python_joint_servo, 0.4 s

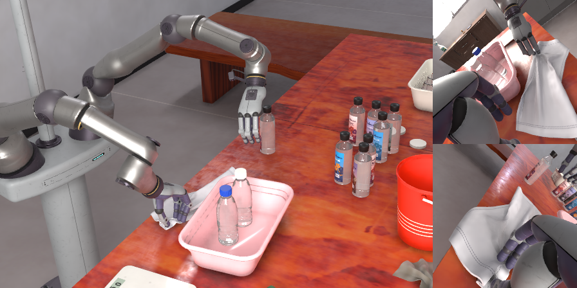R joints -13 62 63 21 51 -93, 598 -22 19, 7 0 -100, -3 100 0, 26, tips 17 30 136, 24 74 138, 5 71 137, -13 67 134. L joints 9 45 54 19 65 -86, 626 313 153, 10 1 -99, -40 91 -3, 37, tips 17 -25 137, 25 -78 138, 6 -78 138, -14 -78 134. Camera 1712 -996 1096, -60 63 -49, 75 66 -6
right.servo_j([-0.225, 1.089, 1.092, 0.363, 0.889, -1.626])
right.gripper.move(0.026)
right.move_thumb(0.017, 0.030, 0.136)
right.move_index(0.024, 0.074, 0.138)
right.move_middle(0.005, 0.071, 0.137)
right.move_ring(-0.013, 0.067, 0.134)
left.servo_j([0.162, 0.779, 0.948, 0.328, 1.136, -1.508])
left.gripper.move(0.037)
left.move_thumb(0.017, -0.025, 0.137)
left.move_index(0.025, -0.078, 0.138)
left.move_middle(0.006, -0.078, 0.138)
left.move_ring(-0.014, -0.078, 0.134)

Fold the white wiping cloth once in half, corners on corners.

right.servo_j([-0.240, 1.048, 1.127, 0.349, 0.887, -1.595])
right.gripper.move(0.032)
right.move_thumb(0.017, 0.028, 0.137)
right.move_index(0.024, 0.076, 0.138)
right.move_middle(0.005, 0.076, 0.138)
right.move_ring(-0.014, 0.076, 0.134)
left.servo_j([0.160, 0.789, 1.065, 0.323, 1.047, -1.552])
left.gripper.move(0.030)
left.move_thumb(0.017, -0.028, 0.136)
left.move_index(0.025, -0.075, 0.138)
left.move_middle(0.005, -0.076, 0.138)
left.move_ring(-0.014, -0.077, 0.134)
